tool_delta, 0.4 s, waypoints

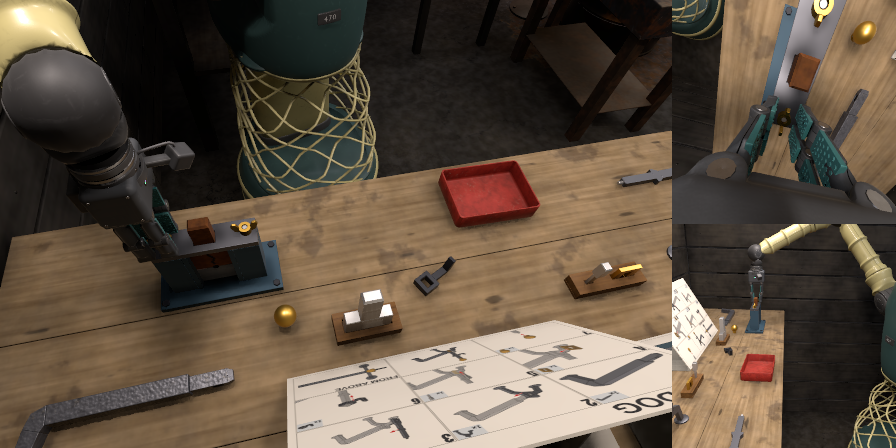R -235 486 290, 0 100 0, 22 0 -98, 26. Base. Camera 629, 1 84 54, 100 -1 0

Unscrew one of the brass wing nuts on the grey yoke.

R499500483500500551499 B500500500
